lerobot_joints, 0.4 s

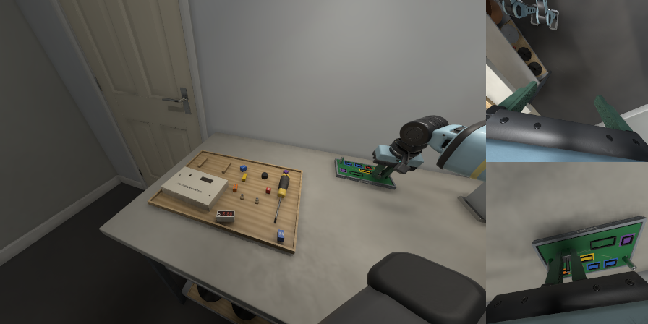R joints 120 96 -90 89 81 -77 41, 414 -686 31, 20 -17 -96, 72 70 3, 14. L joints 140 74 -76 124 114 -114 55, 362 353 209, 0 0 -100, 0 100 0, 110. Torso joints 355. Base. Head -25 36. Camera 211 -37 422, 73 -34 -59, -42 -91 0
{"right_j1.pos": 120.1, "right_j2.pos": 95.6, "right_j3.pos": -90.2, "right_j4.pos": 89.0, "right_j5.pos": 81.5, "right_j6.pos": -76.6, "right_j7.pos": 40.6, "right_grip.pos": 13, "left_j1.pos": 140.4, "left_j2.pos": 74.4, "left_j3.pos": -76.1, "left_j4.pos": 123.7, "left_j5.pos": 114.3, "left_j6.pos": -113.5, "left_j7.pos": 55.2, "left_grip.pos": 100, "t1.pos": 355.1, "forward.pos": 0.0, "left.pos": 0.0, "turn_left.pos": 0.0, "pan.pos": -25.0, "tilt.pos": 36.0}

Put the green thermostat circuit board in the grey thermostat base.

{"right_j1.pos": 120.0, "right_j2.pos": 95.8, "right_j3.pos": -90.4, "right_j4.pos": 88.9, "right_j5.pos": 82.0, "right_j6.pos": -76.1, "right_j7.pos": 40.4, "right_grip.pos": 26, "left_j1.pos": 140.4, "left_j2.pos": 74.4, "left_j3.pos": -76.0, "left_j4.pos": 123.7, "left_j5.pos": 114.3, "left_j6.pos": -113.6, "left_j7.pos": 55.2, "left_grip.pos": 100, "t1.pos": 355.0, "forward.pos": -0.2, "left.pos": -0.1, "turn_left.pos": 0.0, "pan.pos": -25.0, "tilt.pos": 36.0}
